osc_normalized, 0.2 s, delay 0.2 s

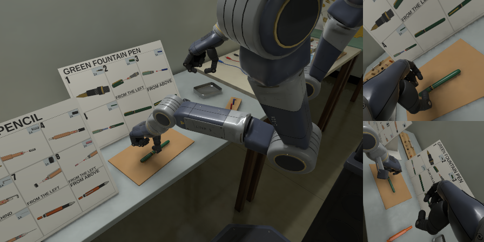R 415 -21 247, 0 0 -100, 73 68 0, 12, tips 17 27 106, 18 65 107, 6 43 73, -10 40 65, -21 39 59. L 424 196 43, 0 0 -100, -99 -13 0, 16, tips 16 -25 106, 17 -69 108, 6 -44 74, -10 -40 66, -21 -39 60. Base. Camera -101 520 611, 60 -53 -60, -66 -75 0

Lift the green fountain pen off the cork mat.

[-0.006, -0.001, -0.004, 0.000, -0.001, 0.014, 0.74, 0.000, 0.000, 0.000, 0.000, 0.000, 0.000, 0.000, 0.000, 0.000, 0.000, 0.000, 0.000, 0.000, 0.000, 0.000, 0.003, 0.000, -0.013, 0.000, 0.000, 0.000, 0.67, 0.000, 0.000, 0.000, 0.000, 0.000, 0.000, 0.000, 0.000, 0.000, 0.000, 0.000, 0.000, 0.000, 0.000, 0.000, 0.000, 0.000, 0.000]
